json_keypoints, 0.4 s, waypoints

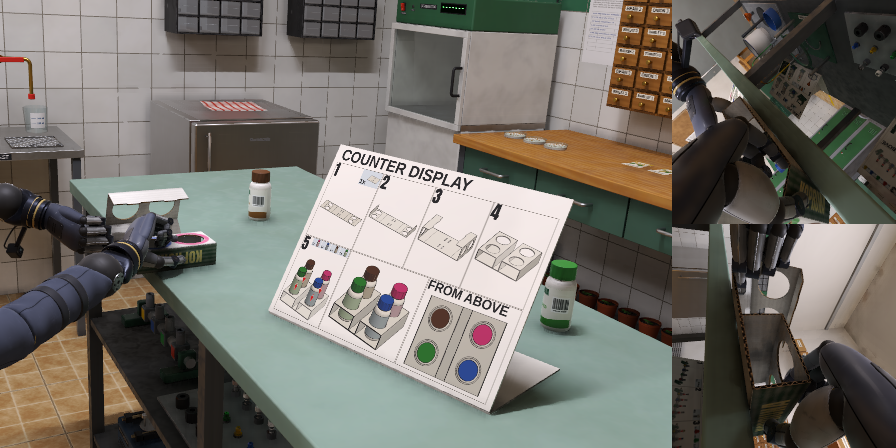R 550 -49 39, 90 26 -34, -3 83 56, 20, tips 15 22 124, 15 71 125, 6 43 74, -10 40 66, -21 39 59. L 485 113 17, 99 7 -10, -4 96 27, 18, tips 20 -23 125, 15 -69 125, 6 -43 74, -10 -40 66, -22 -39 59. Base. Camera 138 -1373 510, 47 83 -29, 88 -47 6
{"right": {"points": [441.7, -80.3, 79.2, 550.7, -65.5, 27.4, 549.7, -32.6, 49.8], "thumb": [15.0, 22.1, 124.1], "index": [14.8, 70.7, 125.4], "middle": [6.2, 43.1, 73.7], "ring": [-9.8, 40.2, 66.2], "little": [-21.4, 39.2, 59.4]}, "left": {"points": [365.5, 104.5, 29.4, 483.8, 131.5, 22.0, 485.3, 94.6, 11.9], "thumb": [19.7, -22.7, 124.7], "index": [14.5, -68.6, 125.2], "middle": [6.5, -43.4, 73.9], "ring": [-9.9, -39.9, 66.0], "little": [-21.6, -39.0, 59.3]}, "base": [0.0, 0.0, 0.000]}

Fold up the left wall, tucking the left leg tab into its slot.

{"right": {"points": [441.6, -80.2, 76.7, 550.3, -64.5, 24.7, 549.3, -33.2, 46.0], "thumb": [15.3, 22.5, 124.1], "index": [15.8, 67.3, 125.0], "middle": [6.1, 43.3, 73.0], "ring": [-9.9, 40.2, 66.5], "little": [-21.5, 39.2, 58.8]}, "left": {"points": [366.7, 93.4, 33.8, 485.0, 121.5, 28.8, 485.9, 85.8, 10.7], "thumb": [9.9, -23.0, 124.4], "index": [15.7, -72.8, 125.0], "middle": [6.4, -43.5, 74.1], "ring": [-9.9, -40.0, 66.6], "little": [-20.7, -39.0, 59.0]}}
